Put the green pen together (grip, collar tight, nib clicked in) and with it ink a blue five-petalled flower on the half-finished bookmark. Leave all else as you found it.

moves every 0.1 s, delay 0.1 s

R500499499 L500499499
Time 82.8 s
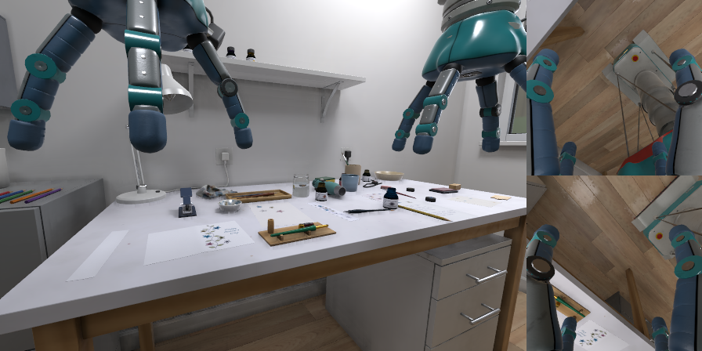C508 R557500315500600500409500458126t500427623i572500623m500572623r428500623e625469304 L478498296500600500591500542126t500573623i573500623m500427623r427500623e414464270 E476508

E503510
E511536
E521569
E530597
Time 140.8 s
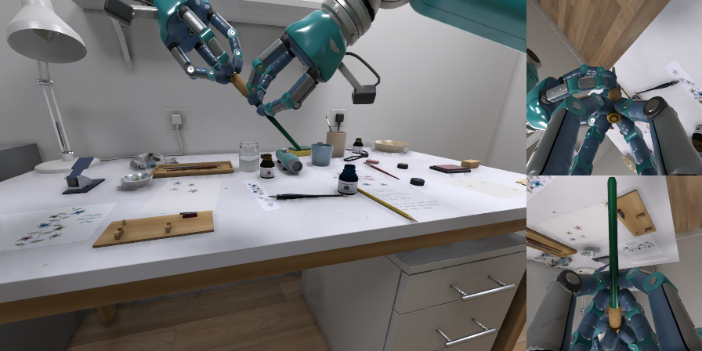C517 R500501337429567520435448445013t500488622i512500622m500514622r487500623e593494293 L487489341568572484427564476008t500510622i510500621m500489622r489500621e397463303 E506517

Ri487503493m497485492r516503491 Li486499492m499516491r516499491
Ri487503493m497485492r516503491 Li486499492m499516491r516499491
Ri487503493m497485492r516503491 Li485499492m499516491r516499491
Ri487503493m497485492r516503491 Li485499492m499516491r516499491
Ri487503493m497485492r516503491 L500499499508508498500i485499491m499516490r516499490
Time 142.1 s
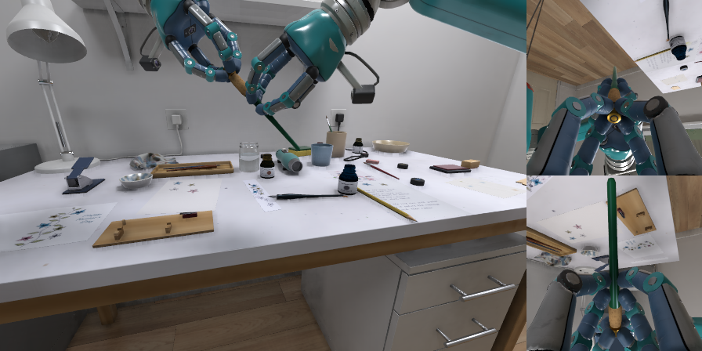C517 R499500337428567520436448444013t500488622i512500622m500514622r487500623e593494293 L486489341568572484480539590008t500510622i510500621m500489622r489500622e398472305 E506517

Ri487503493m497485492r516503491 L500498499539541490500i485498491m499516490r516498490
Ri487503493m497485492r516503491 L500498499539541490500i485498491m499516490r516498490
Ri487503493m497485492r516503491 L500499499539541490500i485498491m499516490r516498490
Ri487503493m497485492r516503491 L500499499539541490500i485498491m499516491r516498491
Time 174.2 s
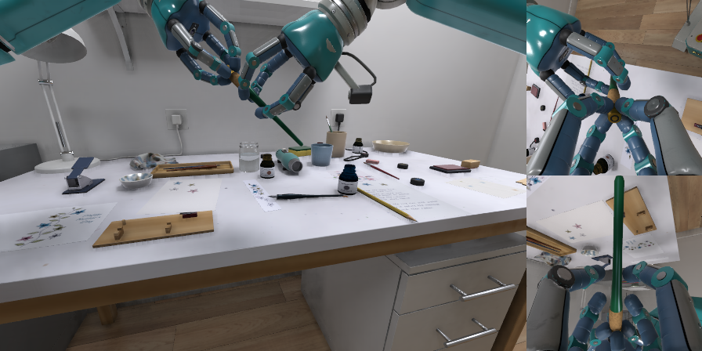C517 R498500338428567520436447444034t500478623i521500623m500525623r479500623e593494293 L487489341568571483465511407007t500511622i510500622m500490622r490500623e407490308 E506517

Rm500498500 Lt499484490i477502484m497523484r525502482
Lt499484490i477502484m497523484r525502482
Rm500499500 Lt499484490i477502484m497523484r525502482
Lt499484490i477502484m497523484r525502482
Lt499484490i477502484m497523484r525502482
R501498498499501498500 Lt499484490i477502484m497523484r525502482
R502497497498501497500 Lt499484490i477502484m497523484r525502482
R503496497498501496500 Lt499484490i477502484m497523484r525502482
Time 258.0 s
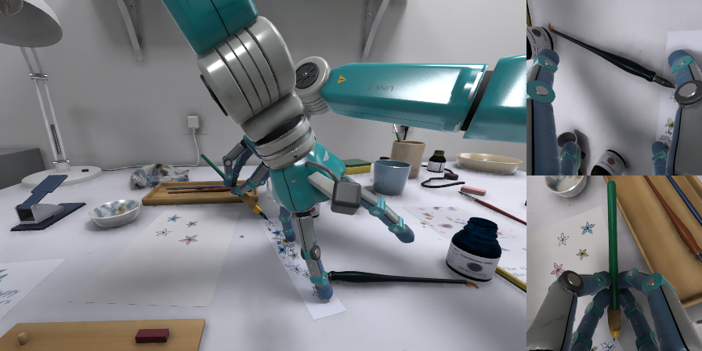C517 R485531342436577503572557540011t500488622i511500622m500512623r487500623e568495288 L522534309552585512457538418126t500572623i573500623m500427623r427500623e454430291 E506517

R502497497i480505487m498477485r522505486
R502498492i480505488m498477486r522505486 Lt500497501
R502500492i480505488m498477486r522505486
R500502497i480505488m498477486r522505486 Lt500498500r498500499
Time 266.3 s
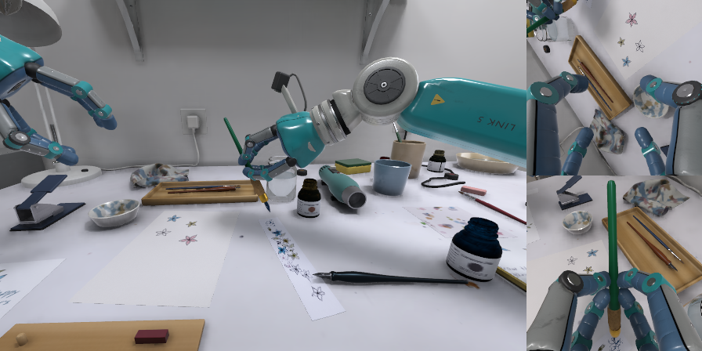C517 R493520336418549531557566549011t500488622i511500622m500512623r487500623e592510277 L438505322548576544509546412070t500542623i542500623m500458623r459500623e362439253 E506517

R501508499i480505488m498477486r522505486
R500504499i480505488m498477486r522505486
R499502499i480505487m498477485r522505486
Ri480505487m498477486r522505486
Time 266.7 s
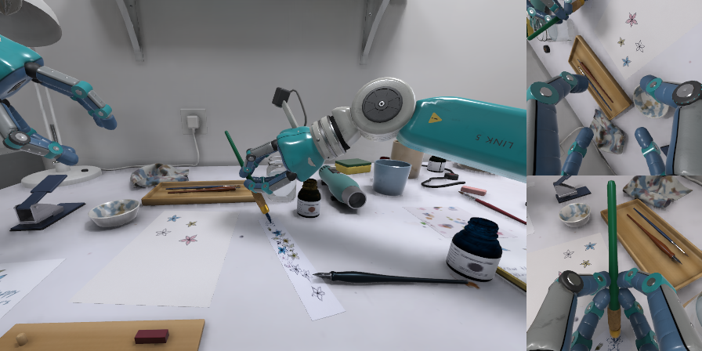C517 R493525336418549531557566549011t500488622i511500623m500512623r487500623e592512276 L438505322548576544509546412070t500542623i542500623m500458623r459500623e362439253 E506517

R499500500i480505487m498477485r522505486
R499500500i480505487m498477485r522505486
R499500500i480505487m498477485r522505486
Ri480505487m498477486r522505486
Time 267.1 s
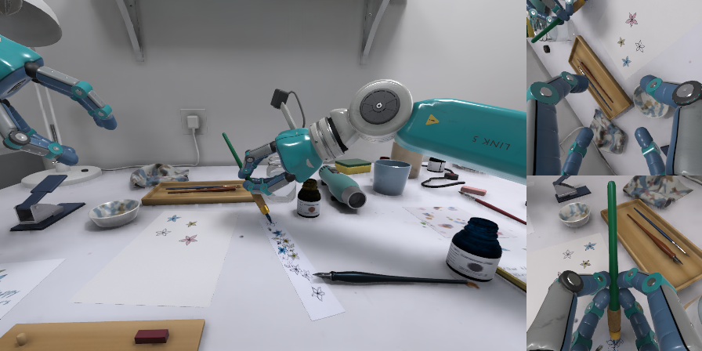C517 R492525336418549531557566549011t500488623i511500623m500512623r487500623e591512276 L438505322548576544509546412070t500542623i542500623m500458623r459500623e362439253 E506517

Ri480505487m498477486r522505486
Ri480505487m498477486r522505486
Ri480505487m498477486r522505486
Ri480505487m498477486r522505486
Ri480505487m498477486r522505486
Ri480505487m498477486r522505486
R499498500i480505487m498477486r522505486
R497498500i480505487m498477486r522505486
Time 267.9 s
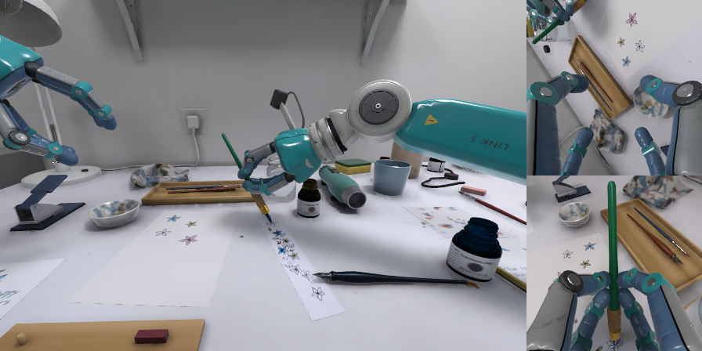C517 R492525337418549531557566549011t500488623i511500623m500512623r487500623e591512276 L438505322548576544509546412070t500542623i542500623m500458623r459500623e362439253 E506517

R496498500i480505487m498477486r522505486
R497498500i480505487m498477486r522505486
Ri480505487m498477486r522505486
R499497501i480505487m498477486r522505486
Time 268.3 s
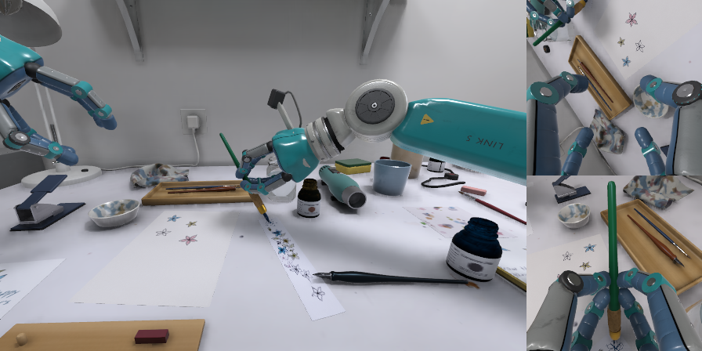C517 R491525337418549531558566549011t500488623i511500623m500512623r487500623e590512276 L438505322548576544509546412070t500542623i542500623m500458623r459500623e362439253 E506517

R499495501i480505487m498477486r522505486
R500492500i480505487m498477486r522505486
R500484499i480505487m498477485r522505486
R500475498i480505487m498477485r522505486
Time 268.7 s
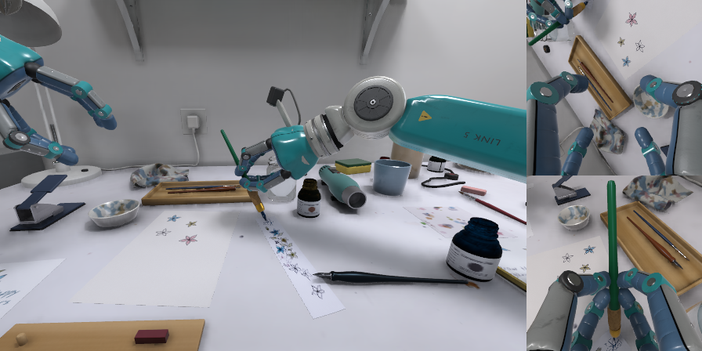C517 R491524337418549531557566549011t500488622i511500622m500512623r487500623e590511277 L438505322548576544509546412070t500542623i542500623m500458623r459500623e362439253 E506517

R500470498i480505487m498477485r522505486
R501468499i480505487m498477485r522505486
R501473499i480505487m498477485r522505486
R500480499i480505487m498477485r522505486
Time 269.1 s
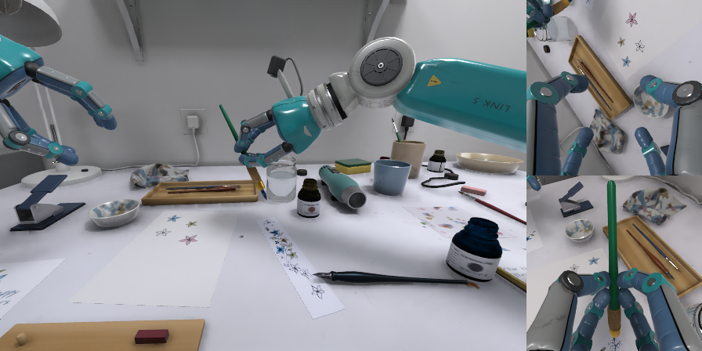C517 R491513337418549531557566549011t500488622i511500622m500512623r487500623e591505280 L438505322548576544509546412070t500542623i542500623m500458623r459500623e362439253 E506517

R500489499i480505487m498477485r522505486
Ri480505487m498477485r522505486
Ri480505487m498477485r522505486
Ri480505487m498477485r522505486
Ri480505487m498477485r522505486 B500500501
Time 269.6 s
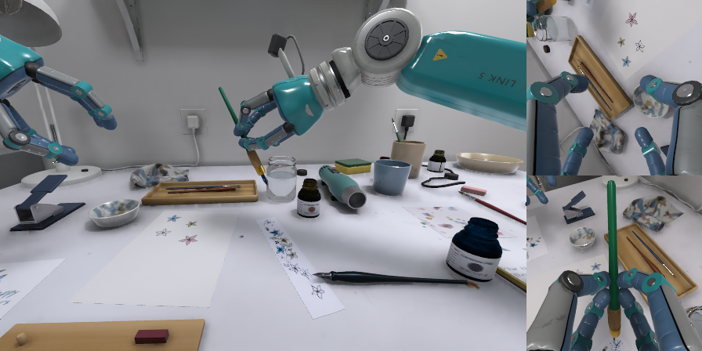C517 R491507337418549531557566549011t500488622i511500622m500512623r487500623e591502281 L438505322548576544509546412070t500542623i542500623m500458623r459500623e362439253 E506517

Ri480505487m498477485r522505486 B496500509
Ri480505487m498477485r522505486 B488500524
R498497497i480505487m498477485r522505486 B480500541
Ri480505487m498477485r522505486 L499497496500499499500 B474500554
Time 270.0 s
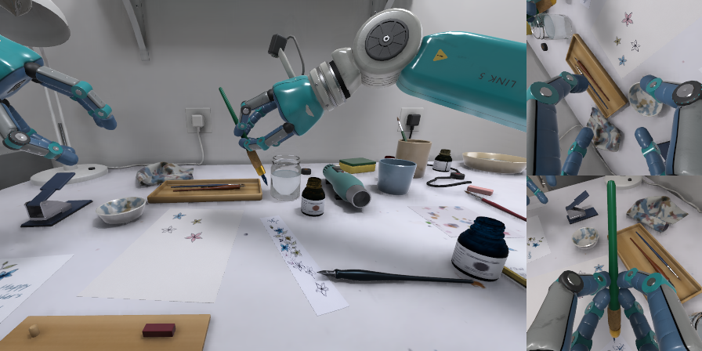C517 R490508336418549529557566549011t500488622i511500622m500512623r487500623e590502280 L437506320547576545510546412070t500542623i542500623m500458623r459500623e361439250 E506517

Ri480505487m498477485r522505486 L499498499 B470501566
R499499500i480505487m498477485r522505486 B468502574
R499499499500499500500i480505487m498477485r522505486 L499499499 B469504578
Ri480505487m498477485r522505486 L499499499 B472505578
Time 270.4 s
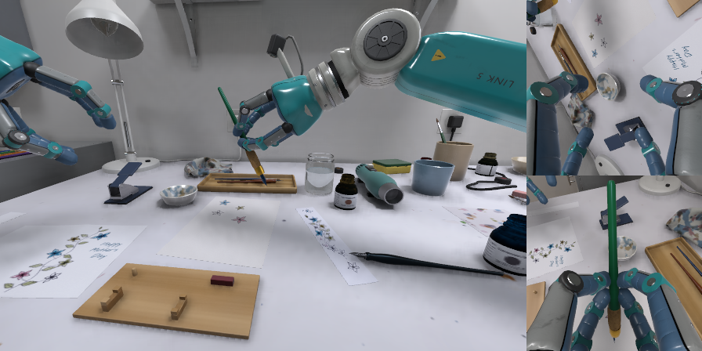C517 R489511337417549528556566550011t500488622i511500622m500512623r487500623e590506284 L437508320547576546513545412070t500542623i542500623m500458623r459500623e362443250 E506517

Ri480505487m498477485r522505486 B477506574
Ri480505487m498477485r522505486 B484508561
R501499501i480505487m498477485r522505486 B492510540
Ri480505487m498477485r522505486 L501499501
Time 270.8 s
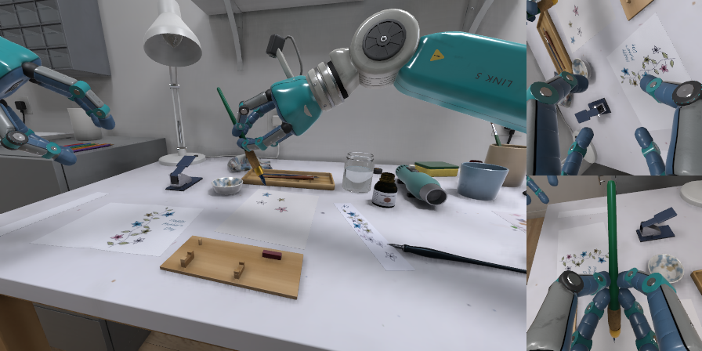C517 R491511337417549528556566550011t500488622i511500622m500512623r487500623e592506284 L438509321547575545512546412070t500542623i542500623m500458623r459500623e363443251 E506517

R501499501i480505487m498477485r522505486 L501500502
R502498498500501500500i480505487m498477485r522505486 L502498500
Ri480505487m498477485r522505486
Ri480505487m498477485r522505486
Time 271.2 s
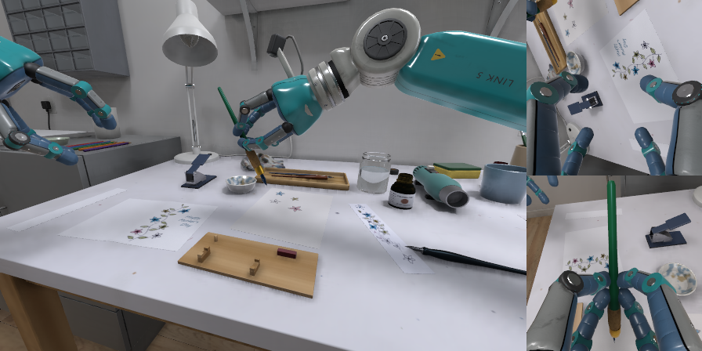C517 R493509340418549529557566550011t500488622i511500622m500512623r487500623e594504285 L441507324548576545511545412070t500542623i542500623m500458623r459500623e365441254 E506517

Ri480505487m498477485r522505486
Ri480505487m498477485r522505486
Ri480505487m498477485r522505486
Ri480505487m498477485r522505486
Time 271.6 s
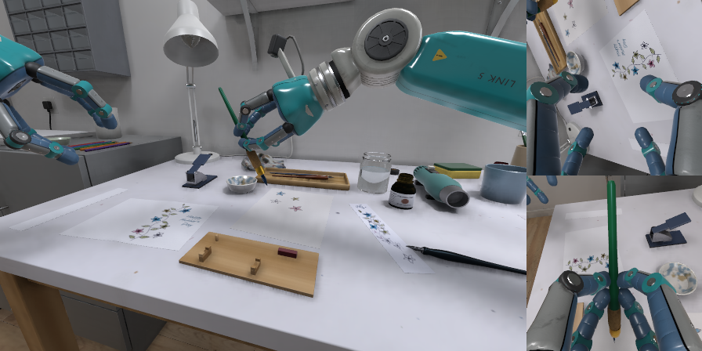C517 R494509340418549529557566549011t500488622i511500622m500512623r487500623e594504285 L441507324548576545511545412070t500542623i542500623m500458623r459500623e365441255 E506517

R500499498i480505487m498477485r522505486 B500500500
R501502490499500495500i480505487m498477485r522505486
R502506479497500489500i480505487m498477485r522505486
R503510473495500482500i480505487m498477485r522505486
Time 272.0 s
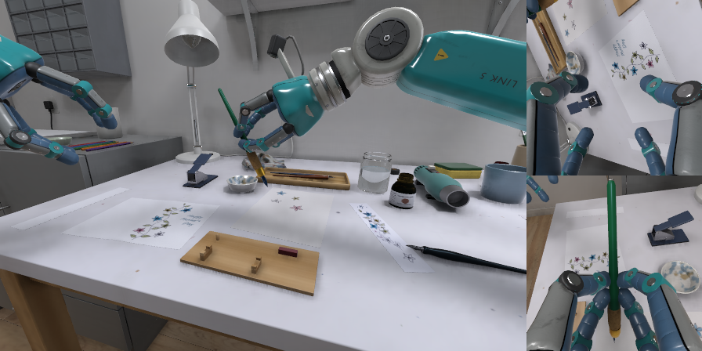C517 R494510338419551529558565549011t500488622i511500622m500512623r487500623e594503285 L441507324548576545511545412070t500542623i542500623m500458623r459500623e365441254 E506517

R504512469493500476500i480505487m498477485r522505486
R504511467493500472500i480505487m498477485r522505486
R504511467492499471500i480505487m498477485r522505486 L500498499
R503512468491499471500i480505487m498477485r522505486
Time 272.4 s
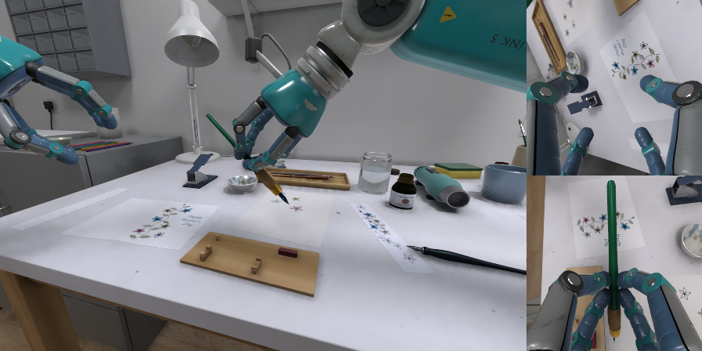C517 R496516325440577523577547544011t500488622i511500622m500512623r487500623e593494289 L441507324548576545511546412070t500542623i542500623m500458623r459500623e365441255 E506517

R503511470491500472500i480505487m498477485r522505486
R503510471492499474500i480505487m498477485r522505486
R502511472493499477500i480505487m498477485r522505486
R502514477495499482500i480505487m498477485r522505486
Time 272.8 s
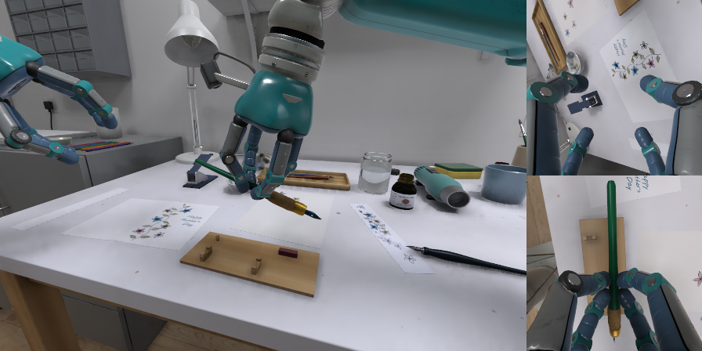C517 R498522312476596511589517541011t500488622i511500622m500512623r487500623e581483294 L441507324548576545511545412070t500542623i542500623m500458623r459500623e365441255 E506517

R501517483496500487500i480505487m498477485r522505486
R501517490497500493500i480505487m498477485r522505486
R500514496i480505487m498477485r522505486
R500508499i480505487m498477485r522505486
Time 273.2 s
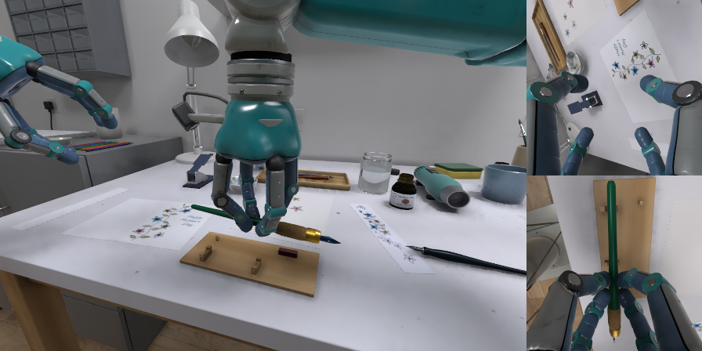C517 R499529304496600505591501541011t500488622i511500622m500512623r487500623e573482294 L441507324548576545511545412070t500542623i542500623m500458623r459500623e365441255 E506517

Ri480505487m498477485r522505486
Ri480505487m498477485r522505486 L500499499
Ri480505487m498477485r522505486
Ri480505488m498477486r522505487
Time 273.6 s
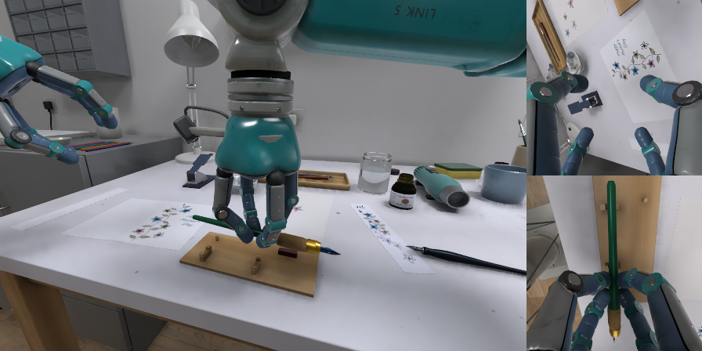C517 R499532304496600505591501541011t500488622i511500622m500512623r487500623e573483294 L441507324548576545511546412070t500542623i542500623m500458623r459500623e365441255 E506517

Ri480505488m498477486r522505487
R499499499i480505487m498477485r522505486
Ri480505487m498477485r522505486
Ri480505487m498477485r522505486
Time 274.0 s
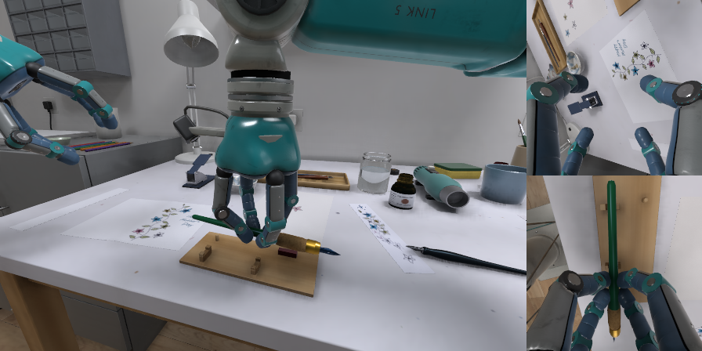C517 R499532304496600505591502541011t500488622i511500622m500512623r487500623e573483294 L441507324548576545511545412070t500542623i542500623m500458623r459500623e365441255 E506517

R499505501500499500500i480505487m498477485r522505486
R497513501i480505487m498477485r522505486
R497516501500499499500i480505487m498477485r522505486
R499516500i480505487m498477485r522505486
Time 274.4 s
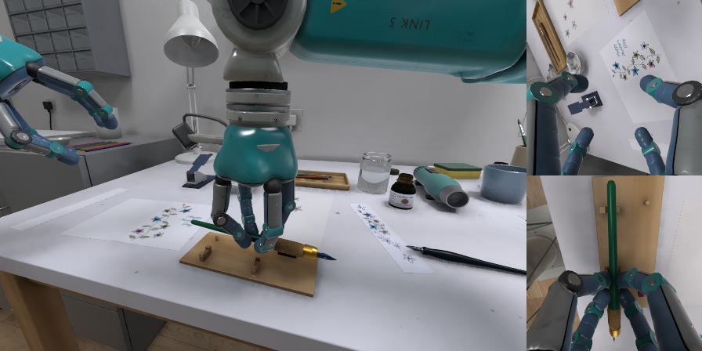C517 R498535305496600505591502542011t500488623i511500622m500512623r487500623e572485294 L441507324548576545511545412070t500542623i542500623m500458623r459500623e365441255 E506517

R500513500i480505487m498477485r522505486 L499498499
R500509499i480505487m498477485r522505486
R500505499i480505487m498477486r521505487
Ri480505487m498477485r521505487
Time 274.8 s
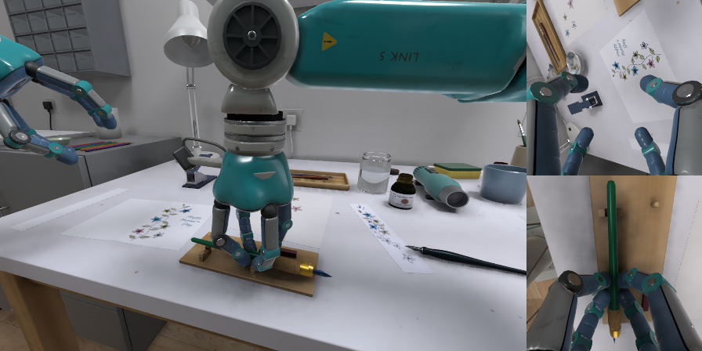C517 R498540305497600505590501543011t500488622i511500622m500512623r488500622e571487294 L441507324548576545511546412070t500542623i542500623m500458623r459500623e365441255 E506517

Ri480505487m498477486r521505488
Ri480505487m498477485r520505488
Ri480505487m498477486r520505489
Ri480505487m498477486r520505489
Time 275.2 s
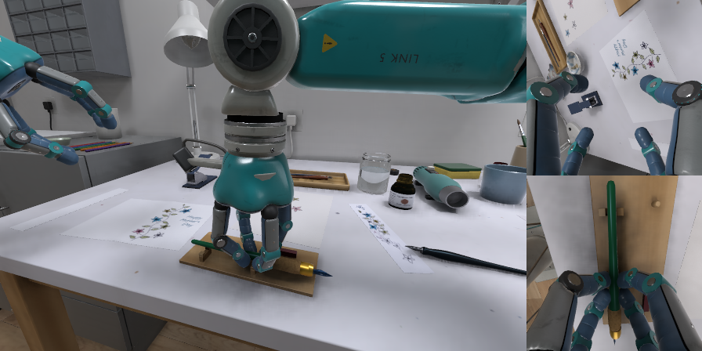C517 R498540305497600505590501543011t500488622i511500622m500512623r488500621e571488294 L441507324548576545511546412070t500542623i542500623m500458623r459500623e365441255 E506517

Ri480505487m498477486r520505489
Ri480505487m498477485r520505489
Rt500513492i480505487m498477485r520505489
R500502500501500503500i480505487m499477485r520505489 L500499500
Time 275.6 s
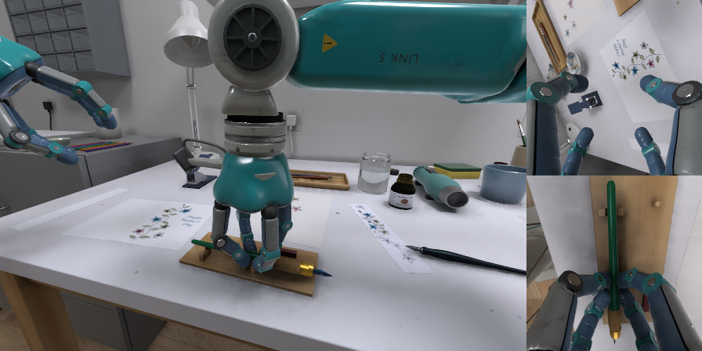C517 R498540305497600505590501543011t500488622i511500622m500512623r488500621e571488294 L441507324548576545511546412070t500542623i542500623m500458623r459500623e365441255 E506517

R501501499502500505500i479505487m499477485r520505489
R501501499502500504500i479505487m499477486r520505489
Rt500511494i483502490m499481489r516502492
Rt500504498i493502497m499492496r507502497
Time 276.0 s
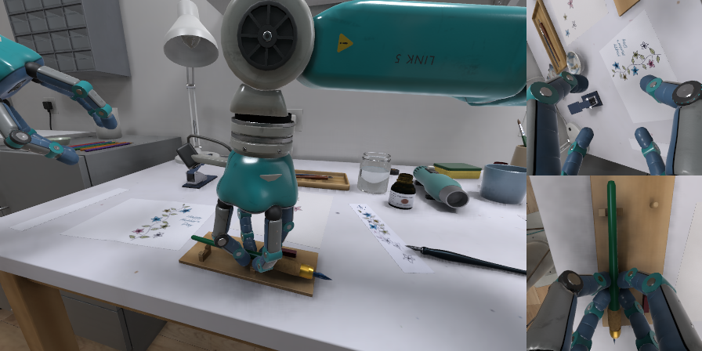C517 R498540305492599506590505543011t500488622i511500622m500512623r488500622e574488293 L441507324548576545511546412070t500542623i542500623m500458623r459500623e365441255 E506517

Rt500499500i501500500m500501500r499500500
Rt500498500i502500500m500502500r498500500
R501501499500500500500t500497499i503500499m500502499r497500500
Rt500496499i503500499m500503499r495500500
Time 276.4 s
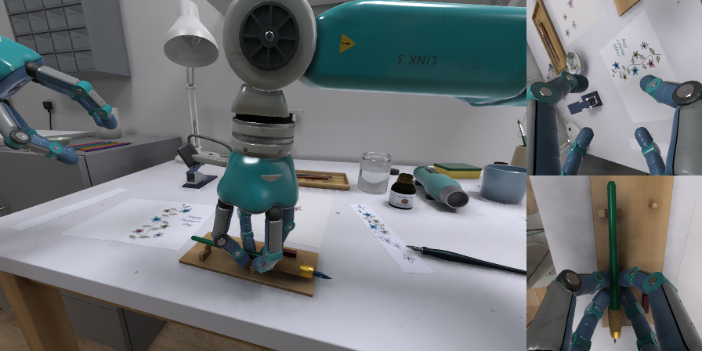C517 R498540305491599507590505543015t500486622i514500623m500515624r487500621e574488293 L441507324548576545511545412070t500542623i542500623m500458623r459500623e365441255 E506517

Rt500489500i511500499m500510499r488500501
R500500499t500491501i512500500m500511499r485500502
Ri508500501m500509500r484500503
Rm500503501r490500503
